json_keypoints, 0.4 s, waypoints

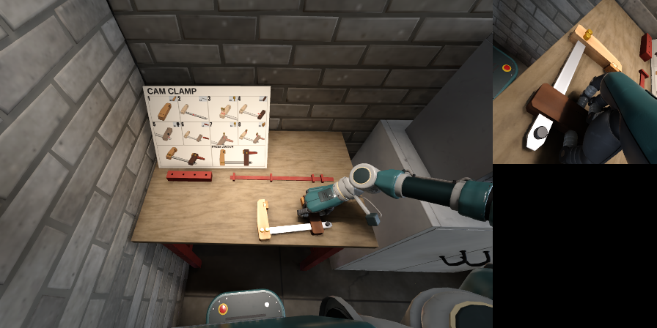R 359 -249 7, -1 0 -100, -1 100 0, 19, tips 17 23 107, 17 69 108, 7 44 66, -10 40 59, -21 39 54. Base. Head -5 55. Camera 124 -11 676, 57 -4 -82, -8 -100 0
{"arm": {"points": [359.9, -249.1, 127.4, 359.4, -268.1, 7.3, 358.9, -229.1, 7.5], "thumb": [16.6, 22.6, 106.8], "index": [17.0, 69.1, 107.7], "middle": [6.6, 44.1, 66.0], "ring": [-9.6, 39.6, 58.5], "little": [-20.7, 38.6, 53.8]}, "base": [0.0, 0.0, 0.000], "head": [-0.083, 0.963]}

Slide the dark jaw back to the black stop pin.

{"arm": {"points": [358.7, -258.0, 126.7, 359.0, -269.3, 6.6, 358.4, -245.3, 6.8], "thumb": [17.1, 27.1, 105.3], "index": [18.1, 61.8, 105.3], "middle": [6.6, 44.1, 65.9], "ring": [-9.8, 39.8, 58.9], "little": [-20.2, 38.5, 53.9]}, "base": [-0.1, -0.1, 0.000]}
